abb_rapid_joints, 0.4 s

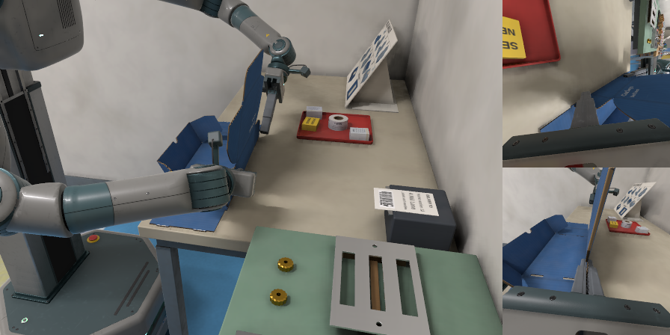R joints 32 34 -37 83 -73 71 -74, 595 -108 822, -3 91 -42, 100 1 -6, 3. L joints 68 46 -92 83 -53 52 -167, 613 160 818, -7 -73 -68, 2 -68 73, 0. Torso joints 723. Base. Camera 805 -909 1313, -19 85 -50, 98 21 -1
T_ROB_R: MoveAbsJ [31.6,34.0,-36.5,82.8,-73.5,70.6,-74.0], vmax, fine, tool0;
T_ROB_R: g_MoveTo 2.6;
T_ROB_L: MoveAbsJ [68.0,46.0,-92.4,83.2,-53.4,51.9,-166.7], vmax, fine, tool0;
T_ROB_L: g_MoveTo 0.0;
Set_torso [723.4];
Set_base [0.0,0.0,0.0];

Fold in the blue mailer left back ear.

T_ROB_R: MoveAbsJ [31.5,33.9,-36.5,82.7,-73.5,70.5,-74.1], vmax, fine, tool0;
T_ROB_R: g_MoveTo 0.5;
T_ROB_L: MoveAbsJ [67.8,50.6,-94.1,92.8,-59.4,42.6,-162.5], vmax, fine, tool0;
Set_base [0.0,-0.1,0.0];
